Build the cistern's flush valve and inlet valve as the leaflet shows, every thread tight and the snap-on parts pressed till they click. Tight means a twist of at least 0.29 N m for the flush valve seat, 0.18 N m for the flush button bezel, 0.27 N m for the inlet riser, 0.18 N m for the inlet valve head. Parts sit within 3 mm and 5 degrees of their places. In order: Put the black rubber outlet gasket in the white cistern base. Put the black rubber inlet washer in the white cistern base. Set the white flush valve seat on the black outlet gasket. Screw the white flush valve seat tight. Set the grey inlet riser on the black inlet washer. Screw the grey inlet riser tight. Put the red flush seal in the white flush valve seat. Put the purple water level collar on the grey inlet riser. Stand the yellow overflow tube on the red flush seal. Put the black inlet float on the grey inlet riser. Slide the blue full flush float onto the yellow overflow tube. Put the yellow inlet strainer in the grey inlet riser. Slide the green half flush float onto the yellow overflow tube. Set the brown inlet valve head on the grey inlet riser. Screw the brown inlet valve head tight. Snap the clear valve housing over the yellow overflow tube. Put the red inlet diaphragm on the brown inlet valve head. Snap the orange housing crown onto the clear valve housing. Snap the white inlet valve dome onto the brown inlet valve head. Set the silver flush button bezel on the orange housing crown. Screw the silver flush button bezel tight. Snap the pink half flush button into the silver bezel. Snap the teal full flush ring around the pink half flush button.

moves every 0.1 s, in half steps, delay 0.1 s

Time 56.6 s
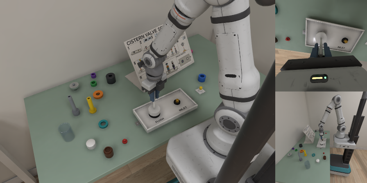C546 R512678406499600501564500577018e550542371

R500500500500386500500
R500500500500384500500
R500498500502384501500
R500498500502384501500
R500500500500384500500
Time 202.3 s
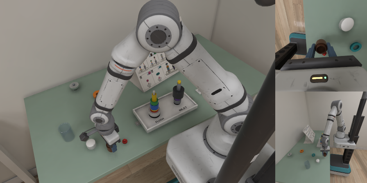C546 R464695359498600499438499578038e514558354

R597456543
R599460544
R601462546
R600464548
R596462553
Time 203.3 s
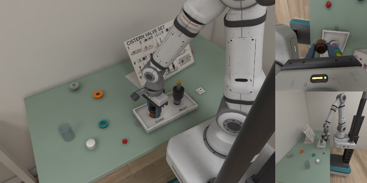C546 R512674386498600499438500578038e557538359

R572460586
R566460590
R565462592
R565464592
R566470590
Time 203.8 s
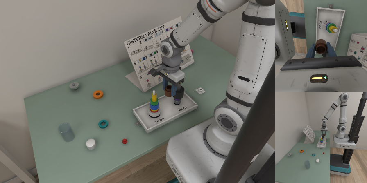C546 R529664407498600499438500578038e569537357

R561478586
R543500562
R523520534
R508520513
hold
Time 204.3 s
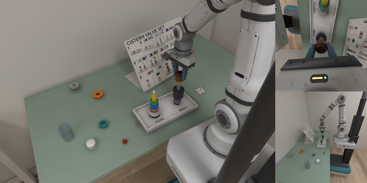C546 R542661424498600499438500578038e569538362

hold
hold
R498500499
R499502497
R499504497
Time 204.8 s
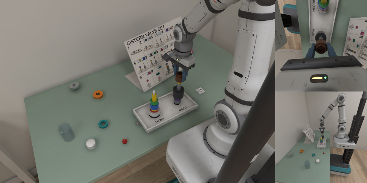C546 R542662425499600499438500578038e568538364

R501506498
R500510500
R500512500
R500514500
R500514500
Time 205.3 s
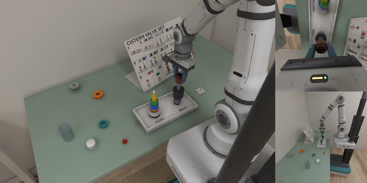C546 R542664424499600499438500578038e568538365

R500514500
R500514500
R500514500
R500512500
R500508500
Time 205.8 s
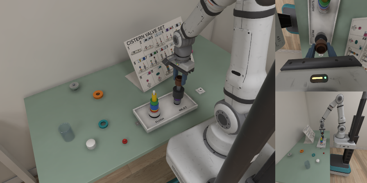C546 R542668424499600499438500578038e566539368

hold
hold
R502502501500542500500
R502502501500586500500
R500502500500610500500
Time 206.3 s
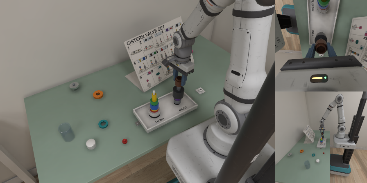C546 R542669424499600499445500583038e566539369

R500502500500612500500
R500502500500612500500
R500502500500612500500
R500502500500614500500
R500502500500614500500
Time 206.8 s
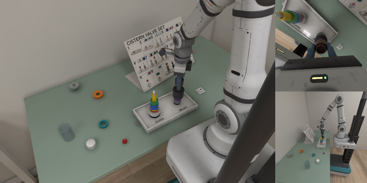C546 R543669423499600501537500593038e566539369

R500502500500612500500
R500502500500612500500
R500502500500614500500
R500502500500614500500
R500502500500612500500
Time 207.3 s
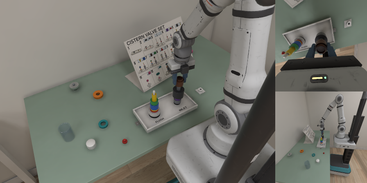C546 R543669422500600501598500520038e566539369

R500502500500612500500
R499502502500612500500
R499502502500614500500
R499502502500614500500
R499502502500612500500
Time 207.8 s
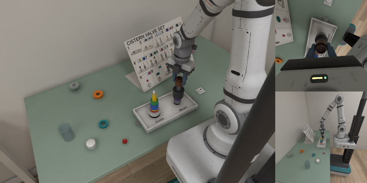C546 R541669422501600501571500430038e566539369

R499502502500612500500
R499502502500612500500
R499502502500614500500
R499502502500614500500
R499502502500612500500
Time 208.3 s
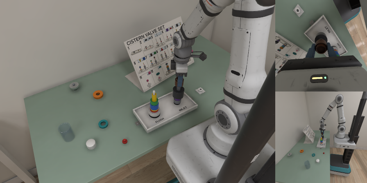C546 R541669423501600499481500402038e566539369

R499502502500606500500
R499502502500570500500
hold
hold
hold
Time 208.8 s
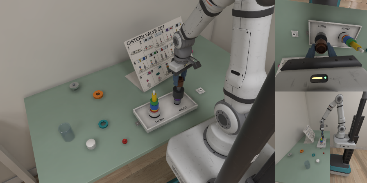C546 R540669423501600499423500437038e566539369

R500500500
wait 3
R500500500500500500514
R500500500500500500510
hold
hold
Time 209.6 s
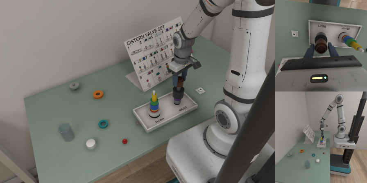C546 R540669423501600499423500437049e566539369

R500500500500484500500
R500502500500442500500
R500502500500406500500
R500500500500388500500
R500500500500384500500
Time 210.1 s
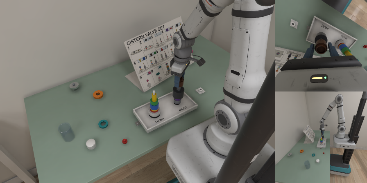C546 R540670423501600499458500409048e566539369

R500500500500384500500
R500500500500384500500
R500500500500386500500
R500500500500386500500
R500500500500384500500
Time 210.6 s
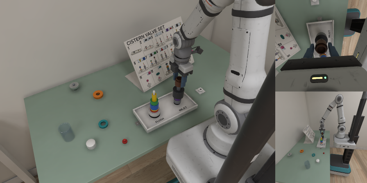C546 R541670422501600501555500417048e566539369

R500500500500384500500
R500500500500384500500
R500500500500384500500
R500500500500386500500
R500498500500386500500
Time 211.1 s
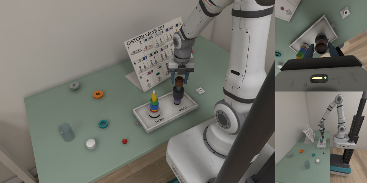C546 R542670422500600502600500504048e566539369

R500498500500384500500
R500498500500384500500
R502500501500384500500
R502500501500384500500
R500500500501384498500
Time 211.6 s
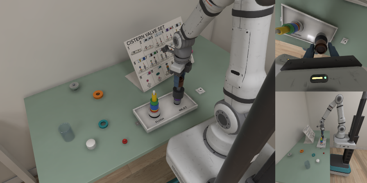C546 R543670424498600501549500587048e566539369

R500500500501386498500
R500500500500386500500
R500500500500384500500
R500500500500384500500
R500500500500384500500
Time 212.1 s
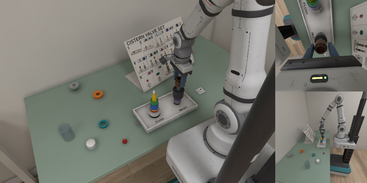C546 R542670424499600500451500587048e566539370

R500500500500386500500
R500500500500386500500
R500500500500384500500
R500500500500400500500
R500500500500444500500
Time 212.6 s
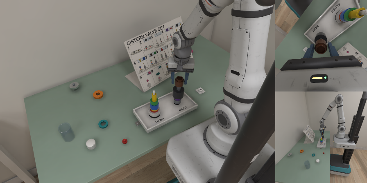C546 R541670424500600499400500505048e566539370

R500500500500482500500
hold
hold
R500500500500500500460
R501500498500500500460
R500500500500500500460
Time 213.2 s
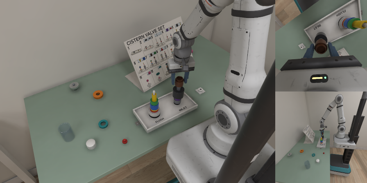C546 R541670424500600499401500490048e565539370

R500498500500500500460
hold
hold
R500500500500518500500
R500500500500558500500
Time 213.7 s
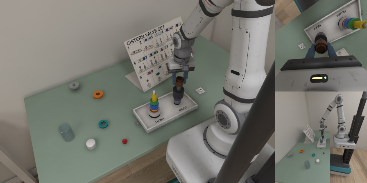C546 R541670424500600499400500490039e566539370

R500500500500596500500
R500500500500612500500
R500500500500616500500
R498500499500616500500
R497498501500616500500
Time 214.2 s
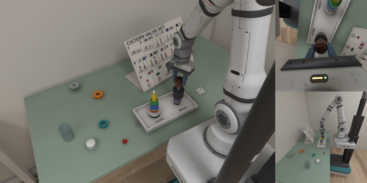C546 R542670424499600499428500569039e566539370

R497498501500616500500
R497498501500616500500
R497498501500616500500
R497498501500616500500
R497498501500616500500
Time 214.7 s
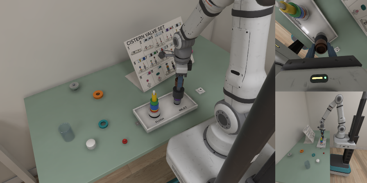C546 R543670424499600500521500598039e566539370

R499498502500614500500
R499498502500614500500
R499498504500616500500
R499498504500616500500
R499498504500616500500
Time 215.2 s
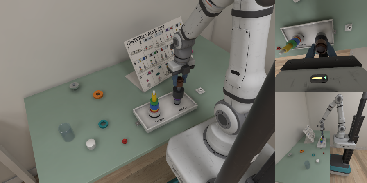C546 R543670422499600501594500533039e566539370

R499498504500616500500
R499498504500616500500
R499498504500616500500
R501498503500614500500
R501498503500614500500
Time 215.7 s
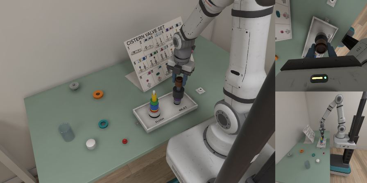C546 R541670422501600501578500437039e566539370

R501498503500616500500
R501498503500616500500
R501498503500616500500
R502498501500616500500
R502498501500616500500
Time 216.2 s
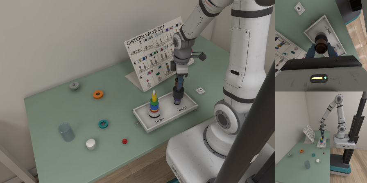C546 R540670423501600500487500401039e565539370

R502498501500616500500
R500498500500598500500
R500498500500556500500
R500498500500520500500
hold
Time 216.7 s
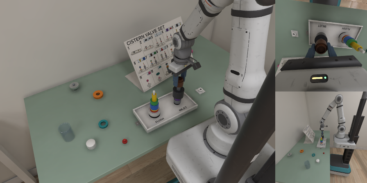C546 R540670424501600499422500437039e565539370

hold
R500498500500500500515
R500498500500500500509
hold
hold
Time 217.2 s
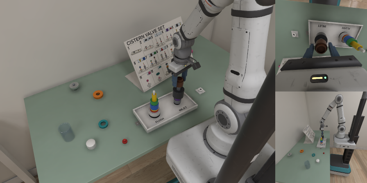C546 R540670424501600499422500437054e565539370

hold
hold
R500500500500482500500
R500500500500440500500
R500500500500404500500
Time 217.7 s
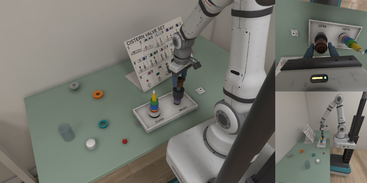C546 R540670424501600499428500431048e565539370

R501500498500388500500
R501500498500386500500
R500498500500384500500
R499498502500384500500
R500500500500384500500
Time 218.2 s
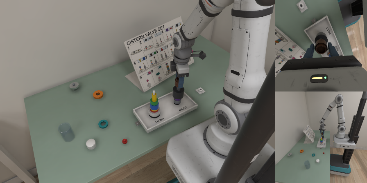C546 R541670422501600500518500402048e565539370

R500500500498384499500
R500500500498384499500
R500500500500386500500
R500500500500386500500
R500500500500384500500
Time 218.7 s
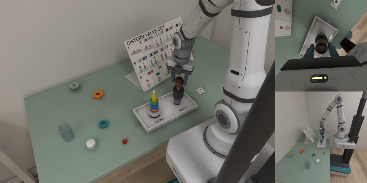C546 R542670422501600501593500464048e565539370

R500500500500384500500
R502500501500384500500
R502498501500386500500
R500500500500386500500
R500500500500384500500
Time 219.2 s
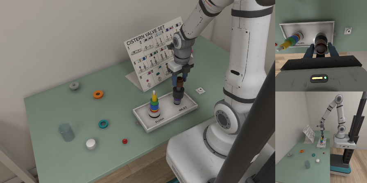C546 R543670423499600501580500560048e565539370

R501500498500384500500
R500500500500384500500
R500500500500384500500
R500500500500384500500
R500498500500386500500
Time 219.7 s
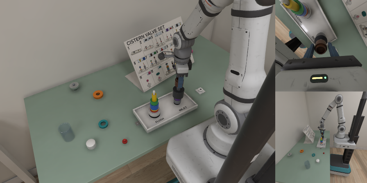C546 R542670424498600500490500599048e565539370

R500498500500386500500
R500500500500384500500
R500500500500384500500
R500500500500384500500
R500500500500386500500
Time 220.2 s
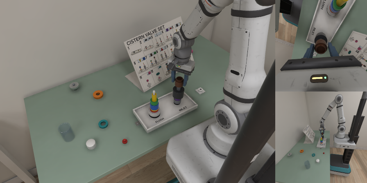C546 R541670425499600498410500544048e565539370

R501500498500402500500
R501500498500444500500
R500498500499480502500
hold
hold
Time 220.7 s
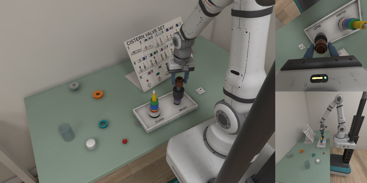C546 R541670424500600498401500489048e565539370

hold
R500500500500500500460
R500500500500500500460
R500500500500500500460
R500500500500500500490
R500500500501518498490
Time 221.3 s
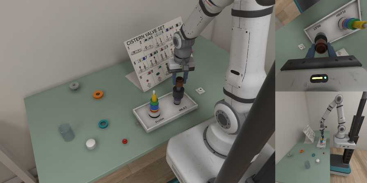C546 R541670424500600498401499489039e566539370

R500500500501560498490
R500500500500596500500
R500500500500612500500
R500500500501616498500
R500500500501616498500
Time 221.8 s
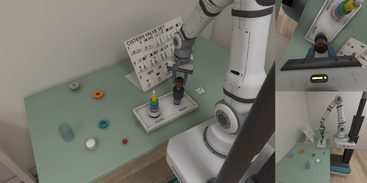C546 R541670424499600498410500544038e566539370

R500500500500616500500
R500500500500616500500
R497500501500616500500
R497500501500616500500
R497500501500616500500
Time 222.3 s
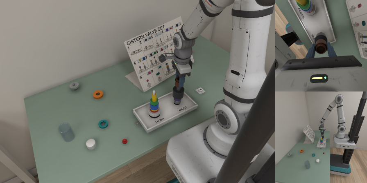C546 R543670424498600500491500600038e566539370

R497500501500616500500
R497500501500616500500
R499500502500616500500
R499500504500614500500
R499500504500616500500
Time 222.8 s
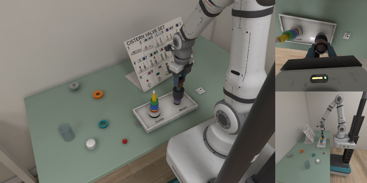C546 R543670423499600502580499560038e566539370

R499500504500616500500
R499500504500616500500
R499500504499616502500
R499500504499616502500
R499500502500616500500
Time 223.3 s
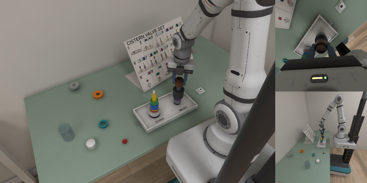C546 R542670422501600501593500463038e565539370

R501500503500616500500
R501500503500616500500
R501500503500616500500
R501500503500616500500
R501500503500616500500
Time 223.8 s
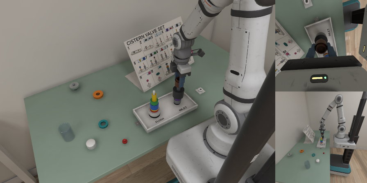C546 R541670422502600500517499402038e565539370

R501500503502616501500
R502500501500616500500
R502500501500598500500
R502500501500556500500
hold
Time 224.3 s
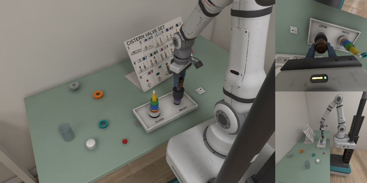C546 R540670423501600498428499431038e565539370

hold
R500500500500500500515
R500500500500500500510
hold
hold
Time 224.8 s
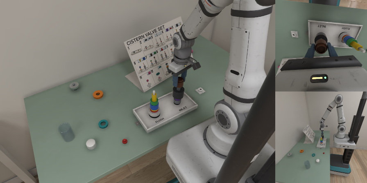C546 R540670424501600498422499437047e565539370

hold
hold
R500498500500496500500
R500498500500464500500
R502498501502420501500
